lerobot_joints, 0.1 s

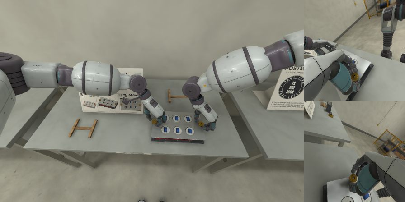R joints -59 145 39 115 -77 81 18, 484 -268 72, -1 1 -100, -66 -75 0, 33, tips 21 32 153, 34 85 154, 9 84 154. L joints 97 39 -108 111 109 -49 -59, 489 7 71, 0 2 -100, 46 89 2, 32, tips 21 -32 153, 34 -84 154, 9 -85 154. Torso joints 538. Base. Head 3 50. Camera 144 4 662, 64 3 -77, 4 -100 0
{"right_j1.pos": -58.7, "right_j2.pos": 144.8, "right_j3.pos": 38.6, "right_j4.pos": 114.5, "right_j5.pos": -77.4, "right_j6.pos": 81.3, "right_j7.pos": 18.1, "right_grip.pos": 27, "right_thumb_x.pos": 21.4, "right_thumb_y.pos": 31.6, "right_thumb_z.pos": 152.8, "right_index_x.pos": 34.0, "right_index_y.pos": 84.9, "right_index_z.pos": 154.4, "right_middle_x.pos": 9.0, "right_middle_y.pos": 84.3, "right_middle_z.pos": 154.1, "left_j1.pos": 96.6, "left_j2.pos": 39.2, "left_j3.pos": -107.6, "left_j4.pos": 110.8, "left_j5.pos": 109.0, "left_j6.pos": -48.5, "left_j7.pos": -59.4, "left_grip.pos": 27, "left_thumb_x.pos": 20.6, "left_thumb_y.pos": -31.7, "left_thumb_z.pos": 152.7, "left_index_x.pos": 33.6, "left_index_y.pos": -84.3, "left_index_z.pos": 154.2, "left_middle_x.pos": 8.6, "left_middle_y.pos": -84.7, "left_middle_z.pos": 154.4, "t1.pos": 538.3, "forward.pos": 0.0, "left.pos": 0.0, "turn_left.pos": 0.0, "pan.pos": 2.6, "tilt.pos": 50.0}

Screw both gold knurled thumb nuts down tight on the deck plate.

{"right_j1.pos": -59.7, "right_j2.pos": 144.7, "right_j3.pos": 39.6, "right_j4.pos": 119.1, "right_j5.pos": -89.2, "right_j6.pos": 84.4, "right_j7.pos": 10.9, "right_grip.pos": 27, "right_thumb_x.pos": 20.7, "right_thumb_y.pos": 32.1, "right_thumb_z.pos": 152.6, "right_index_x.pos": 34.0, "right_index_y.pos": 85.0, "right_index_z.pos": 154.3, "right_middle_x.pos": 9.5, "right_middle_y.pos": 84.4, "right_middle_z.pos": 154.2, "left_j1.pos": 98.9, "left_j2.pos": 42.2, "left_j3.pos": -111.8, "left_j4.pos": 115.8, "left_j5.pos": 98.1, "left_j6.pos": -36.8, "left_j7.pos": -36.9, "left_grip.pos": 27, "left_thumb_x.pos": 20.1, "left_thumb_y.pos": -31.7, "left_thumb_z.pos": 152.8, "left_index_x.pos": 33.6, "left_index_y.pos": -83.6, "left_index_z.pos": 154.1, "left_middle_x.pos": 8.6, "left_middle_y.pos": -84.8, "left_middle_z.pos": 154.4, "t1.pos": 538.7, "forward.pos": 0.0, "left.pos": 0.1, "turn_left.pos": 0.0, "pan.pos": 2.5, "tilt.pos": 50.0}
